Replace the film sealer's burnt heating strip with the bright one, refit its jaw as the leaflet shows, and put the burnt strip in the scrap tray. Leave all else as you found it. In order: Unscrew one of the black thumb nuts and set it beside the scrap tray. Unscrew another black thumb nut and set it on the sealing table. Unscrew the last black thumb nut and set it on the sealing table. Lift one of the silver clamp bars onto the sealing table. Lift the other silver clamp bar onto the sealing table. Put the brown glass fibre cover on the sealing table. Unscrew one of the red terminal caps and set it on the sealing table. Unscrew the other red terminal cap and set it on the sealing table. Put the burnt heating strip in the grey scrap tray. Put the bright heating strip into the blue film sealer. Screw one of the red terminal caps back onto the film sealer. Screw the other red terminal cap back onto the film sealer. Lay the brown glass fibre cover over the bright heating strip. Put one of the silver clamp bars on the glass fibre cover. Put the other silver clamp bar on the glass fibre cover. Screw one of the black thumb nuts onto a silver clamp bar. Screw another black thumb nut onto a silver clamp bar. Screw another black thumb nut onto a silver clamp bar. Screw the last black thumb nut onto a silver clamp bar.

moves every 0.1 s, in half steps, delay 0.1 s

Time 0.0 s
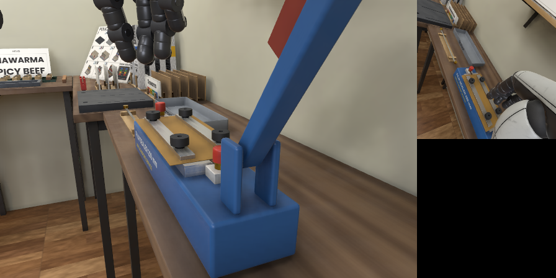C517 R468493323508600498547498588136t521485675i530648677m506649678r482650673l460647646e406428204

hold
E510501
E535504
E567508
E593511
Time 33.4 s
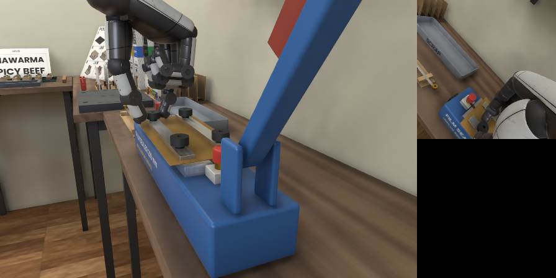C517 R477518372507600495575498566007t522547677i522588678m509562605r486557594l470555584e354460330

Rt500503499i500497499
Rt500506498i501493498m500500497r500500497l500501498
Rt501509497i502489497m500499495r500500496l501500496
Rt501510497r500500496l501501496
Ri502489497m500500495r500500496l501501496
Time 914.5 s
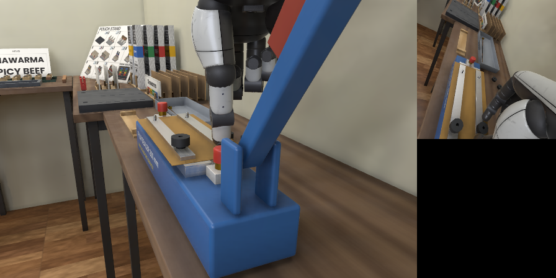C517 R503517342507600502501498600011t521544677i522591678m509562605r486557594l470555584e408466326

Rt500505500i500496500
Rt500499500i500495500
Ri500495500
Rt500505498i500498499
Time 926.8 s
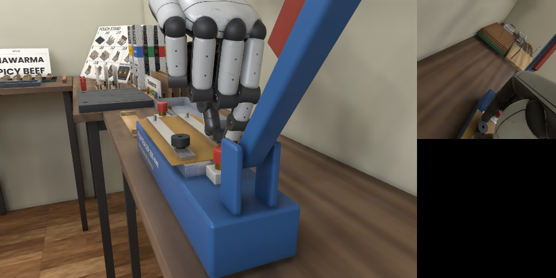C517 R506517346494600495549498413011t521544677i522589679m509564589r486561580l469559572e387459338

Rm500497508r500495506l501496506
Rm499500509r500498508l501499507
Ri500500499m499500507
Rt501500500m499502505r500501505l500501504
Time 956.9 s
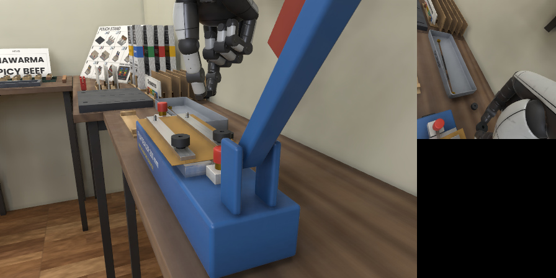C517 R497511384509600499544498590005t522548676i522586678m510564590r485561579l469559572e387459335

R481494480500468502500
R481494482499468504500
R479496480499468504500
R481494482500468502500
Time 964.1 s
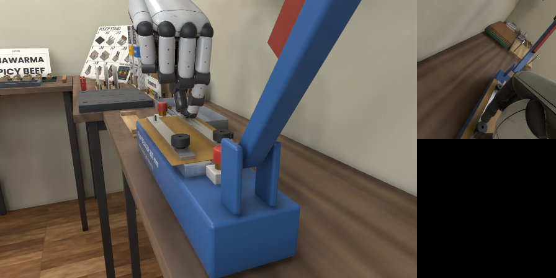C517 R493516378495600495548498412009t522545677i522588678m510564589r485561579l469559572e387460343

Rt500494500i499505500m500497505r501496504l501498505
Ri499504500m499498510r501496506l500498504
Rm499500507r500498508l501498507
Rm500500504
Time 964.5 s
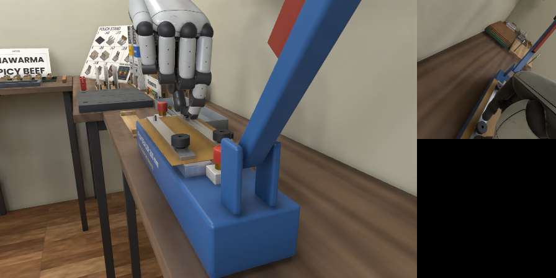C517 R493517378495600495548498412017t521540677i522594678m509561597r486557585l469557576e387460343

Rm500500503r500500503l500500504
Rm500500503r500500503l500500502
R500500500m500500503r500500503l501499503
R500500500500498500500m500500503r500500503l501500502
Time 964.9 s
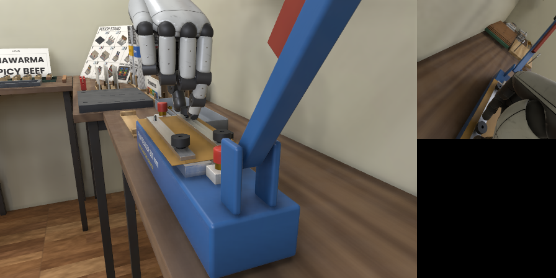C517 R493517378495600495548498412017t521539677i522595678m509561601r486557591l469556582e387460343

R500500500500482502500m500500503r500500503l501500502
R500500498500460500500m499501503
R501498496500434498500
R498496498500416498500
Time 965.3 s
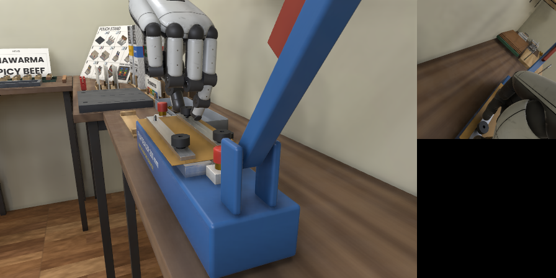C517 R493517379494600494561499420017t522539677i522595678m509561604r486557594l470556584e384459341

R496494497500410498500
R496496499502412498500
R498496498505418497500
R500496498505432497500
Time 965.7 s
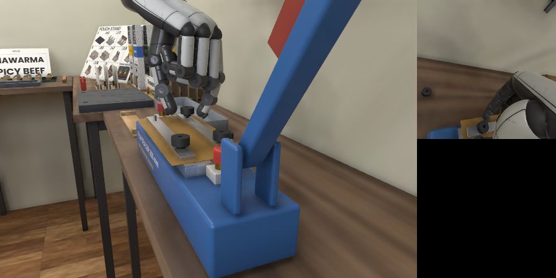C517 R491517379498600491598500480017t522539677i522595678m509561605r486557594l470556585e370458332

R500496498503440496500
R500496498503444496500
R499496496502446498500
R501496496502444498500
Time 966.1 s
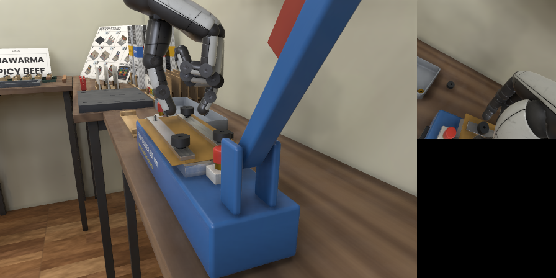C517 R490517378503600492597499525017t522539677i522595678m509561605r486557594l470556585e364458330

R502498498504444499500
R500498498504444499500
R500498498502444500500
R500498498502444500500
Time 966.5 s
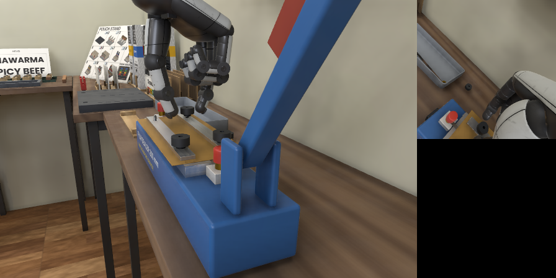C517 R490517377506600494578499563017t522539677i522595678m509561605r486557594l470556585e367458332

R500498498502442500500
R500498498502434500500
R500498500502428502500
R502500500501430504500
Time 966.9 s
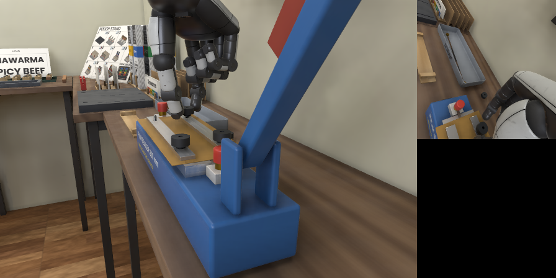C517 R490516376509600498541498591017t522539677i522595678m509561605r486557594l470556585e377458333

R500500498501442504500
R500500498502456502500
R500498500502476502500
hold
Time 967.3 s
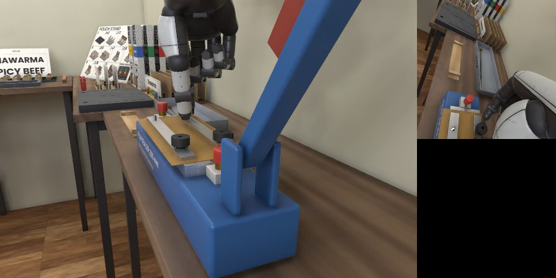C517 R491517375509600502503498600017t522539677i522595678m509562605r486557594l470556585e392460334

hold
Rt500502500i500497500
Rt500506500i500494500
Ri500494500
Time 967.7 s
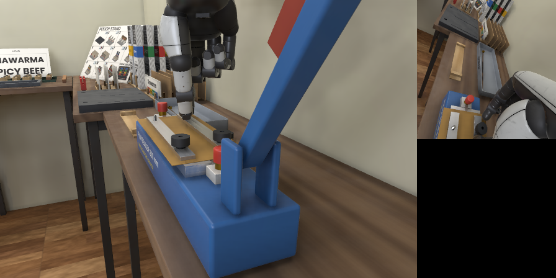C517 R491517375508600502502498600016t522540677i522593678m509562605r486557594l470556585e394460334

Rt499505500i500493500
Rt500505500i501493500
Rt500499500i501493500
Rt500502499i500497499
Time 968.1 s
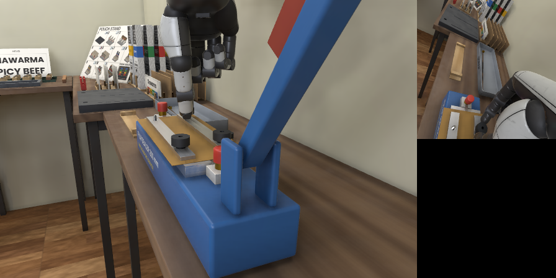C517 R491516375507600502502498600007t521545677i522585679m508562605r486557594l470556585e394460334

R498500500t500506498i500494498m500500499r500500499l500500499
Rt501511497i501492497m501500496r500500496l500500496
Rt501512497i502490497l501500496
R498500498m500500495r500500496l501501496
Rm500500495r500500496l501501496
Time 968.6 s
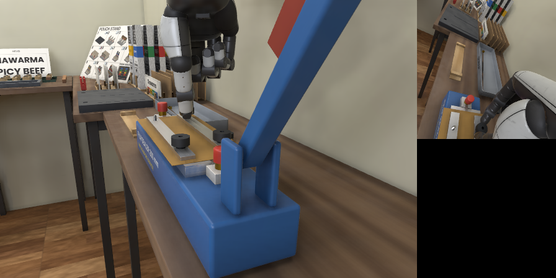C517 R491517375508600502502498600006t521546677i523584678m509562602r486557590l470556581e394460334

R498500500m500500496r500500496
Rm500500496r500501496l500501497
R498500500500502500500m500500496r500501496l500501497
R498500500500516500500
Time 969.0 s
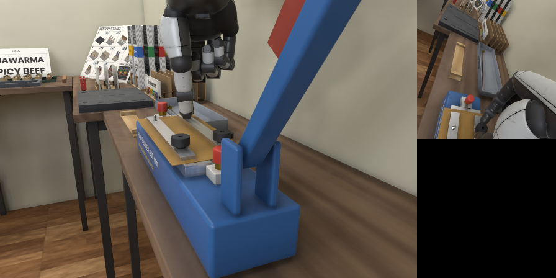C517 R491517375508600502502498600006t521546677i523584678m509562596r486557585l470558576e394460334

R498500500500536500500m500500496r499501496l500501497
R498500500498554500500
R498500500498564498500m500501496r499502498
R498498498500568498500
